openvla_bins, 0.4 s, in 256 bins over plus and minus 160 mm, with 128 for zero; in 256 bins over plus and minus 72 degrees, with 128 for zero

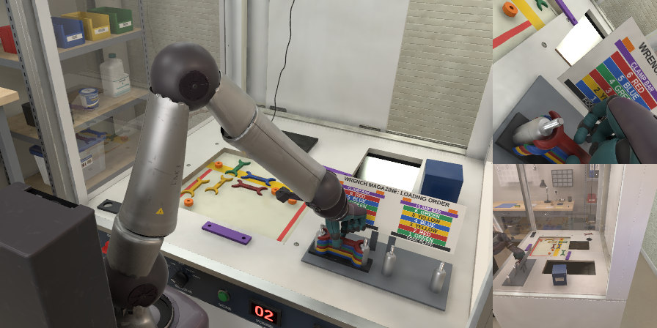R 223 182 993, 19 89 41, 49 -45 75, 6, tips 17 31 107, 18 61 107, 7 44 64, -10 43 56, -22 42 51. Base. Camera 693, 1 -87 -49

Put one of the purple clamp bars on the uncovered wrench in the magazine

123 107 109 128 128 128 31 128 128 126 127 130 128 128 127 134 128 127 133 128 127 131 128 128 128
